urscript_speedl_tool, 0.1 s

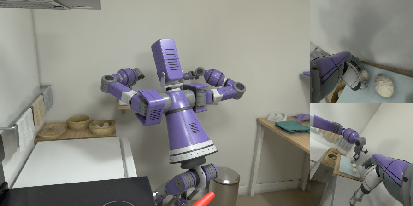R 150 431 1830, -46 88 8, -87 -47 16, 96, tips 15 -12 123, 21 106 124, 4 106 125, -13 107 122. L -203 527 1865, 0 100 0, 87 0 -49, 35, tips 15 -21 124, 24 -70 125, 7 -72 125, -10 -41 61. Base. Camera 724, 1 29 96, 100 -2 0

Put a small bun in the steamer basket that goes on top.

speedl(in_tool([0.000, 0.000, 0.000, 0.00, 0.00, 0.00]), a=5) # right
rq_move(0) # right
set_thumb([0.000, 0.000, 0.000]) # right
set_index([0.000, 0.000, 0.000]) # right
set_middle([0.000, 0.000, 0.000]) # right
set_ring([0.000, 0.000, 0.000]) # right
speedl(in_tool([-0.003, -0.005, -0.096, 0.00, 0.00, 0.00]), a=5) # left
rq_move(201) # left
set_thumb([0.000, 0.000, 0.000]) # left
set_index([0.000, 0.000, 0.000]) # left
set_middle([0.000, 0.000, 0.000]) # left
set_ring([0.000, 0.000, 0.000]) # left
set_base([0.000, 0.000, 0.00])
